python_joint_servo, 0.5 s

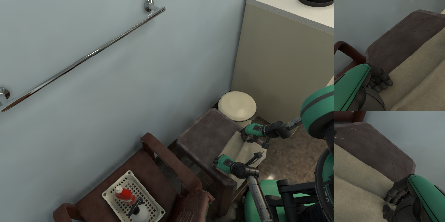R joints -53 34 7 119 -31 -35 96, 214 -395 514, 8 2 -100, 78 -62 5, 5, tips 17 42 120, 21 60 124, 4 64 123, -12 64 122, -27 67 109. L joints 46 -6 -90 70 2 -47 53, 346 -250 517, 0 -7 -100, -70 71 -5, 52, tips 15 -9 124, 21 -76 125, 4 -76 125, -12 -77 122, -27 -79 109. Torso joints 141. Camera 495 170 1611, 12 -57 -81, -99 -4 -12
right.servo_j([-0.921, 0.599, 0.127, 2.078, -0.543, -0.610, 1.684])
right.gripper.move(0.005)
right.move_thumb(0.017, 0.042, 0.120)
right.move_index(0.021, 0.060, 0.124)
right.move_middle(0.004, 0.064, 0.123)
right.move_ring(-0.012, 0.064, 0.122)
right.move_little(-0.027, 0.067, 0.109)
left.servo_j([0.799, -0.106, -1.573, 1.222, 0.034, -0.817, 0.916])
left.gripper.move(0.052)
left.move_thumb(0.015, -0.009, 0.124)
left.move_index(0.021, -0.076, 0.125)
left.move_middle(0.004, -0.076, 0.125)
left.move_ring(-0.012, -0.077, 0.122)
left.move_little(-0.027, -0.079, 0.109)
torso.move(0.141)

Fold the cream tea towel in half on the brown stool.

right.servo_j([-0.947, 0.610, 0.142, 2.109, -0.520, -0.625, 1.673])
right.gripper.move(0.059)
right.move_thumb(0.015, 0.008, 0.124)
right.move_index(0.021, 0.085, 0.125)
right.move_middle(0.004, 0.084, 0.125)
right.move_ring(-0.012, 0.086, 0.122)
right.move_little(-0.028, 0.087, 0.110)
left.servo_j([0.800, -0.099, -1.570, 1.246, 0.040, -0.839, 0.910])
left.gripper.move(0.060)
left.move_thumb(0.015, -0.008, 0.124)
left.move_index(0.021, -0.085, 0.125)
left.move_middle(0.004, -0.086, 0.125)
left.move_ring(-0.012, -0.086, 0.122)
left.move_little(-0.027, -0.086, 0.109)
